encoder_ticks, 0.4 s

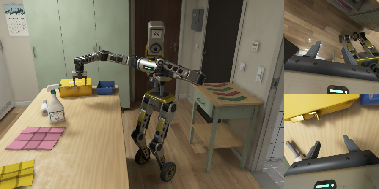R joints 108 40 -110 61 -81 93 -42, 555 -362 141, -2 -14 -99, -86 50 -5, 76. L joints 104 71 -75 112 105 -114 21, 359 330 222, 0 1 -100, -40 -92 -1, 70. Torso joints 423. Base. Camera 1404 1195 746, -66 -65 -37, -70 71 1
3278,2509,794,2737,1121,3109,1565,76,3232,2860,1191,3321,3247,750,2285,70,423,0,0,2048

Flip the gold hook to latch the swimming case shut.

3361,2566,797,2911,1160,3122,1680,92,3232,2859,1191,3321,3247,750,2285,70,422,0,0,2048
